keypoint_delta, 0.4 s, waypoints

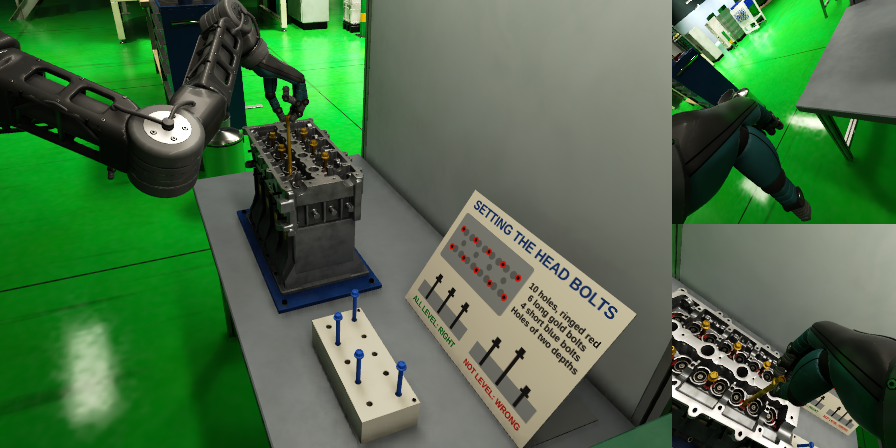R -103 373 1019, 3 100 -1, 93 -3 37, 5, tips 15 37 124, 24 57 125, 6 56 125, -10 44 56. L -594 619 1272, 0 100 0, -31 0 -95, 96, tips 15 12 123, 21 -106 124, 4 -106 125, -13 -107 122. Camera 782, 0 54 84, 100 0 0

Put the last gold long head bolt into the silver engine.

R501542501504500503495501499t501513495i499494498m500492496r500500500 L500500500500500500500500500
